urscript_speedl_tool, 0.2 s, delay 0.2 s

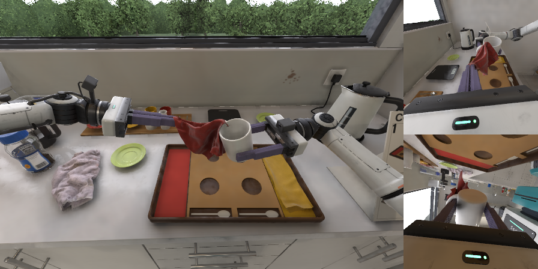R 91 296 320, -97 10 -20, 20 5 -98, 76. L -88 263 389, 94 27 20, 21 0 -98, 2. Base. Head -3 39. Camera 465, 0 63 78, 100 0 0

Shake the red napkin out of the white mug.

speedl(in_tool([0.000, 0.000, 0.000, 0.00, 0.00, 0.00]), a=5) # right
rq_move(125) # right
speedl(in_tool([-0.049, 0.000, 0.023, 0.00, 0.00, 0.00]), a=5) # left
rq_move(252) # left
set_base([0.000, 0.000, 0.00])
set_head([0.00, 0.00])
